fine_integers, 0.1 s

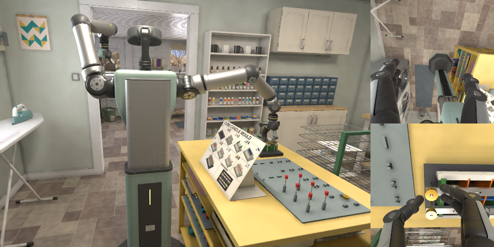R 83 -822 947, 2 0 -100, 100 8 2, 34, tips 0 -27 145, 23 24 146, 0 25 147, -23 100 131. L 508 225 1362, 0 0 -100, 0 -100 0, 126, tips 0 76 145, 23 -74 147, 0 -74 147, -23 -74 147. Base. Camera -1130 69 1432, 93 -24 -26, -24 -97 3
8317,-82200,94660,21262,22972,225,3443,0,-2699,14487,2303,2402,14616,0,2515,14668,-2303,10026,13137,50781,22450,136172,-31400,14,-7,12610,0,7574,14486,2303,-7408,14653,0,-7408,14653,-2303,-7408,14653,0,0,0

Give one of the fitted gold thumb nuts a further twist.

8594,-81974,94616,15536,27132,295,3403,0,-2669,14497,2303,2444,14624,0,2499,14674,-2303,10213,12950,50779,22464,136157,-31402,12,10,12610,0,7574,14486,2303,-7408,14653,0,-7408,14653,-2303,-7408,14653,-9,7,0
